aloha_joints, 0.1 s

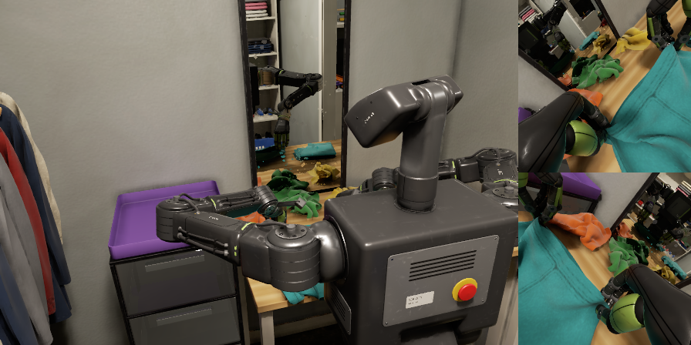R joints 86 43 -102 100 51 -40 53, 559 -111 889, 10 11 -99, 90 42 14, 0, tips 16 42 122, 21 56 125, 3 56 125, -12 51 121, -28 53 109. L joints 85 42 -101 101 50 -42 54, 557 103 891, 10 -11 -99, -90 42 -13, 0, tips 9 -51 120, 19 -57 126, 3 -59 127, -12 -50 122, -27 -51 109. Torso joints 404. Base. Camera -518 382 1580, 90 -18 -40, -22 -97 -6
[1.490, 0.734, -1.759, 1.761, 0.878, -0.729, 0.943, 0.00, 0.009, -0.051, 0.120, 0.019, -0.057, 0.126, 0.003, -0.059, 0.127, -0.012, -0.050, 0.122, -0.027, -0.051, 0.109, 1.501, 0.751, -1.780, 1.754, 0.894, -0.698, 0.921, 0.00, 0.016, 0.042, 0.122, 0.021, 0.056, 0.125, 0.003, 0.056, 0.125, -0.012, 0.051, 0.121, -0.028, 0.053, 0.109, 0.404, 0.000, 0.000, 0.000]

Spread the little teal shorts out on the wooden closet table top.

[1.459, 0.648, -1.789, 1.564, 0.933, -0.626, 0.858, 0.00, 0.019, -0.072, 0.108, 0.020, -0.036, 0.117, 0.005, -0.046, 0.121, -0.012, -0.050, 0.122, -0.027, -0.051, 0.109, 1.463, 0.665, -1.803, 1.556, 0.952, -0.596, 0.832, 0.00, 0.017, 0.052, 0.118, 0.021, 0.049, 0.122, 0.004, 0.054, 0.123, -0.012, 0.051, 0.122, -0.028, 0.054, 0.109, 0.407, 0.000, 0.000, 0.000]
